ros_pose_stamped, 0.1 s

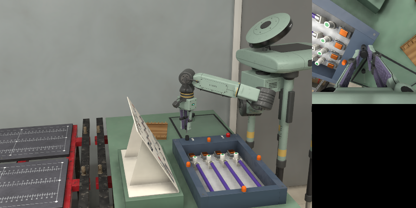R 664 78 964, 0 0 -100, 26 -97 0, 19. Base. Camera 1512 1645 1675, -38 -87 -32, -91 41 -2
pose: {position: {x: 0.6638, y: 0.0785, z: 0.9636}, orientation: {x: 0.992, y: 0.130, z: 0.001, w: 0.002}}
gripper: {position: 0.0190}
base: {forward: 0.0000, left: 0.0000, turn_left: 0.000}

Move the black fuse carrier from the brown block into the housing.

pose: {position: {x: 0.6632, y: 0.0784, z: 0.9572}, orientation: {x: 0.992, y: 0.129, z: 0.000, w: 0.002}}
gripper: {position: 0.0003}
base: {forward: 0.0001, left: 0.0001, turn_left: 0.000}
